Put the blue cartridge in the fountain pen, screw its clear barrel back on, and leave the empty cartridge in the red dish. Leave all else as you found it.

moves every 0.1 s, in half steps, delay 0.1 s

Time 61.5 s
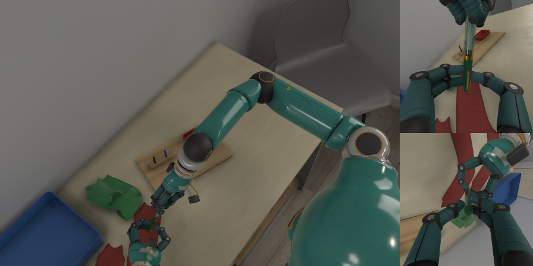C558 R466766353455584470433446449006t500488646i512511647m488511647e539730428 L455784348505534594590540481007t500514629i512489630m488489630e499797244

R500500497459576473500t500496500i500505500m500505500
R500500497450592468500i500503500m500502500
R500500497449594466500
R500500497449594466500
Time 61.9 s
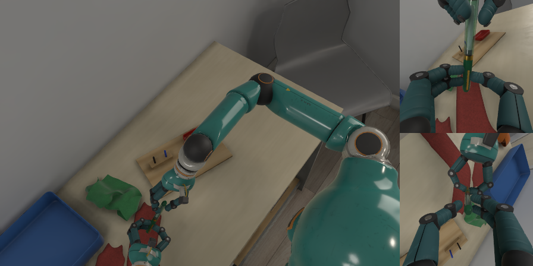C558 R466765353455584470414451490014t500484646i512516647m488516647e538731428 L455785348505534594590540481007t500514629i512489630m488489630e499797244

R500500497450594465500
R499498498450594468500
R497500500450594468500
R499500498449594466500
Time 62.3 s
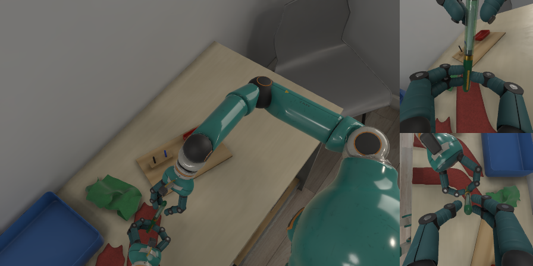C558 R466765353455584469430488570016t500483646i512516647m488516647e538734427 L455784348505534594590540481007t500514629i512489630m488489630e499797244

R496498498449594466500
R497498500449594466500
R498500501450594465500
R498500501450594465500
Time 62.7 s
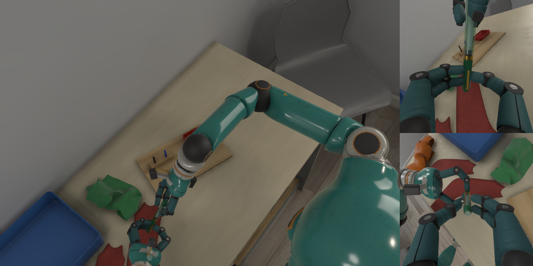C558 R466765352455584469493531595016t500483646i512516647m488516647e537738426 L455784348505534594590540481007t500514629i512489630m488489630e499797244

R497500500449594466500
R498500501449594466500
R500500503449594466500
R498500501452596467500
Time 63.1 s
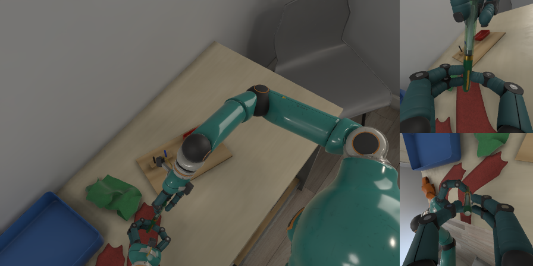C558 R465765353455584469561554558016t500483646i512516647m488516647e536741425 L455784348505534594590540481007t500514629i512489630m488489630e499797244

R498502501450594465500
R500500503449594466500
R500502503449594466500
R501500502450594465500
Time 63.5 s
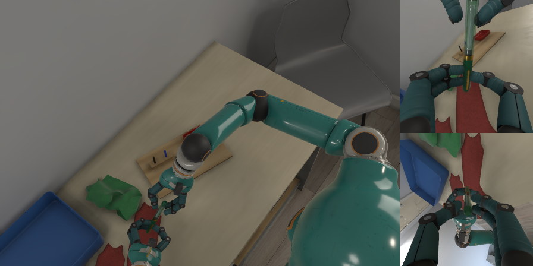C558 R465765353455584469589545493016t500483646i512516647m488516647e536746423 L455784348505534594590540481007t500514629i512489630m488489630e499797244

R501500502450594465500
R501502502450594468500
R501502502450594468500
R503502500450596465500
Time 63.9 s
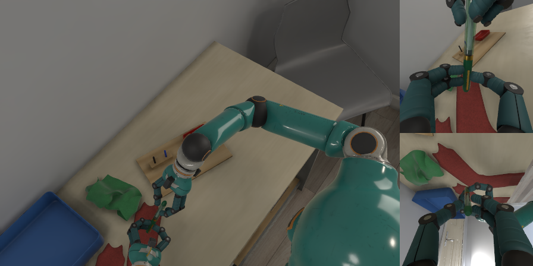C558 R465765354455584469560503420016t500483646i512516647m488516647e535751421 L455784348505534594590540481007t500514629i512489630m488489630e499797244

R502502499450594465500
R502502499449594466500
R503502500453588468500
R502500499470556480500
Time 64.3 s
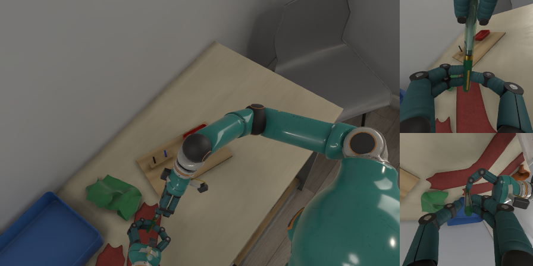C558 R466766354455584470491462408016t500483646i512516647m488516647e535756418 L455784348505534594590540481007t500514629i512489630m488489630e499797244

hold
R500500500
hold
R500500500500500500500
hold
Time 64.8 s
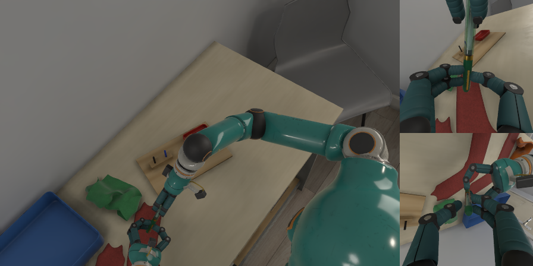C558 R466766354455584470465452419016t500483646i512516647m488516647e534759416 L455784348505534594590540481007t500514629i512489630m488489630e499797244

hold
R500500500501498502500t500506500i500494500m500495500
hold
R500500500503496500500t500506500i500494500m500495500
R500500500505490504500t500506500i500494500m500495500
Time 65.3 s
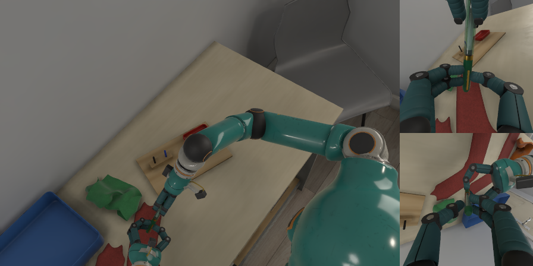C558 R466766353455584470466452419007t500488646i512512647m488513647e534759416 L455784348505534594590540481007t500514629i512489630m488489630e499797244

R498498501521462514500t500501500i500494500m500499500
R498500501538430526500t500500499i500493499
R498498501546414530500t500505498i500496498m500496499
R498498501547412532500t500509496i500496497m500495498
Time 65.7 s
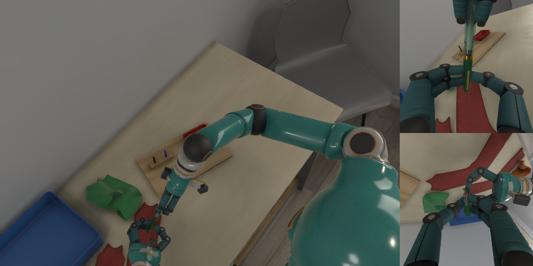C558 R466765354455584470495464407005t500488647i512509648m488512647e535756418 L455784348505534594590540481007t500514629i512489630m488489630e499797244

R497498500547412532500
R499498498549412531500t500508497i500495498
R499498498547412532500m500495498
R499498498547412532500
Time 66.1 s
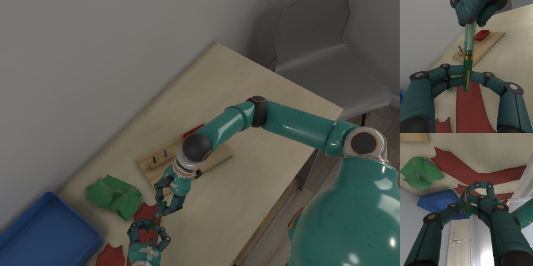C558 R465765353455584470565508424003t500490646i512510647m488511647e535750421 L455784348505534594590540481007t500514629i512489630m488489630e499797244

R500498500547412532500
R500498497547412532500
R499500498547412532500
R500498497549412531500
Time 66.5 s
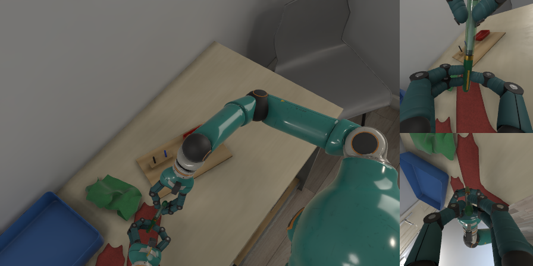C558 R465765353455584469589540477003t500490646i512510647m488511647e536745424 L455784348505534594590540481007t500514629i512489630m488489630e499797244

R502500499549412531500
R502500499547412532500
R502500499547412532500
R502498499547412532500 Lt500487490i500509495m500509496
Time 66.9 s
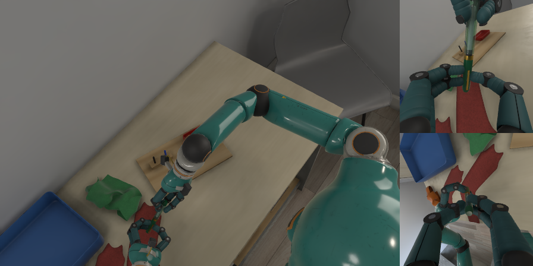C558 R465765353455584469562554556003t500490646i512510647m488511647e536741425 L455785348505534594590540481007t500514629i512489630m488489630e499797244

R504498499547412532500
R504500499547412532500
R503500500547412532500
R503500500547412532500
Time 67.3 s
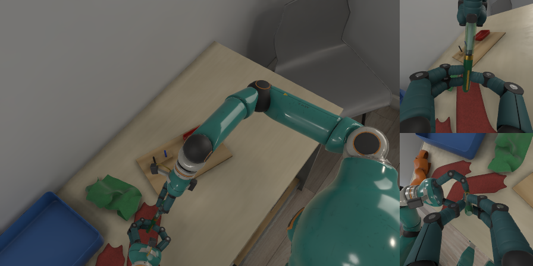C558 R466765352455584469499534594003t500490646i512510647m488511647e537737426 L455784348505534594590540481007t500513629i512489630m488489630e499797244

R501500502549412531500
R501500502549412531500
R501500502547412532500
R502500503546412530500
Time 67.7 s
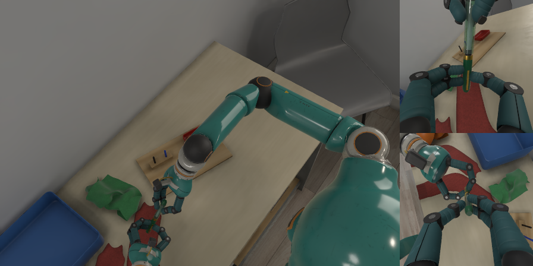C558 R466765353455584470437494577003t500490646i512510647m488511647e537734427 L455784348505534594590540481007t500513629i512489630m488489630e499797244

R502500503546412530500
R501500502547412532500
R500500503548412533500
R500498503549412531500
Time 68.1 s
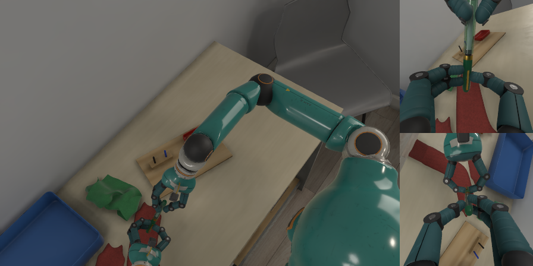C558 R466765353455584469411462526003t500490646i512510647m488511647e538732428 L455784348505534594590540481007t500513629i512489630m488489630e499797244

R500498503549412531500
R500498503543418530500
R501500502527448519500
R500498500510480507500
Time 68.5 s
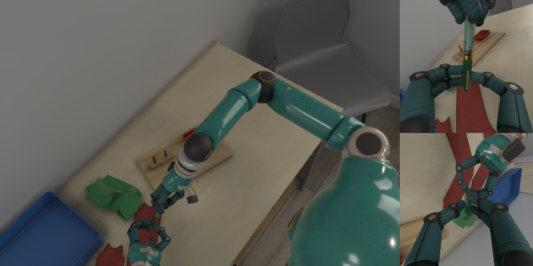C558 R466765353455584470429446456003t500490646i512510647m488511647e539729428 L455784348505534594590540481007t500513628i512489630m488489630e499797244

hold
R500500500
hold
hold
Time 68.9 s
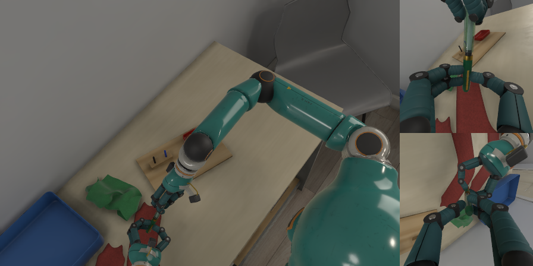C558 R466765353455584470435446447003t500490646i512510647m488511647e539729428 L455785348505534594590540481007t500513628i512489630m488489630e499797244

hold
R501502502
hold
hold
hold
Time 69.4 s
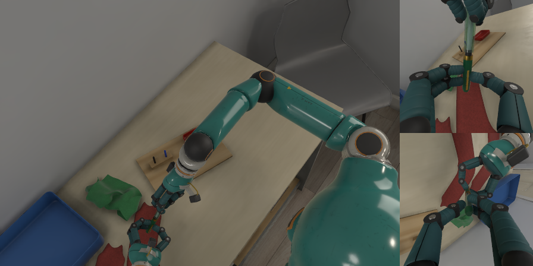C558 R466765354455584470434446447003t500490646i512510647m488511647e539729429 L455785348505534594590540481007t500513628i512489630m488489630e499797244

R502492503
R508484507
R516472511
R521462511
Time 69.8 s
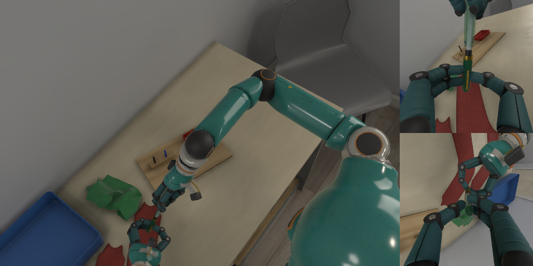C558 R467763355455584470434446447003t500490646i512510647m488511647e540728429 L455784348505534594590540481007t500513628i512489630m488489630e499797244

R524456514
R525454516
R528462516502504496500
R527476515501508492500 Lt500488492m500510495
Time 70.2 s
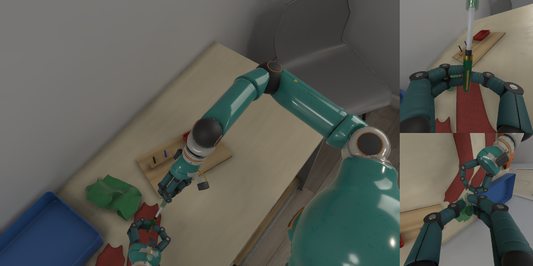C558 R473754358455584470434446448003t500490646i512510647m488511647e543724433 L455784348505534594590540481007t500513628i512489630m488489630e499797244

R525502516503516485500
R526530518504522479500
R527556519506524478500
R529576521504524476500
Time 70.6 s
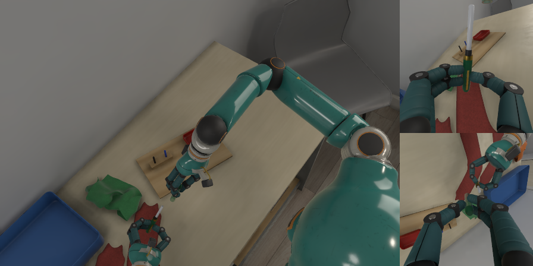C558 R478755361460589476424454454003t500490646i512510647m488511647e544721433 L455784348505534594590540481007t500513628i512489630m488489630e499797244

R530588522504524476500
R528592524507524477500
R525594526507524477500t500506498i500494497
R521594524507524477500
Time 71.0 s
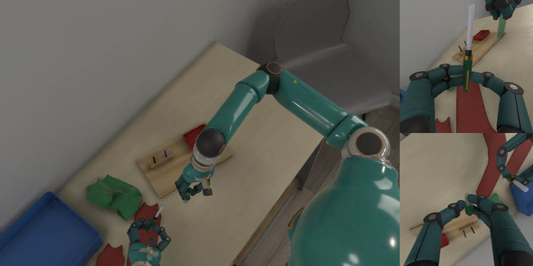C558 R485775367475596488409472469003t500490646i512510647m488511647e544727434 L455784348505534594590540481007t500513628i512489630m488489630e499797244

R516586521509524475500
R512578516509524475500
R507570512507522477500e481522479
R505560509507518480500
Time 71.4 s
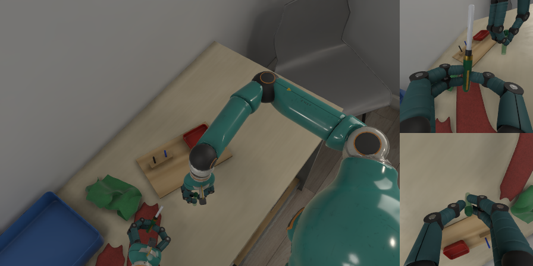C558 R489793372491600497402491485003t500490646i512509647m488511647e542734432 L455784348505534594590540481007t500513628i512489630m488489630e499797244

R502544506506514485500
R501532504504508492500
hold
R500504500
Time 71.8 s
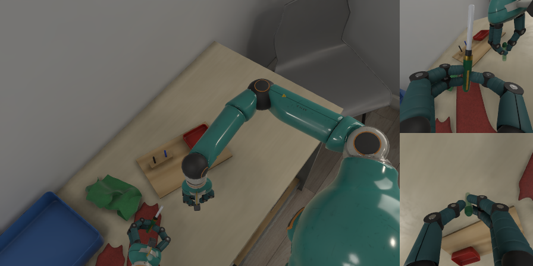C558 R489802373500600501400500494003t500490646i512509647m488511647e539738428 L455785348505534594590540481007t500513628i512489630m488489630e499797244

R500500500
hold
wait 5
R499498498
hold
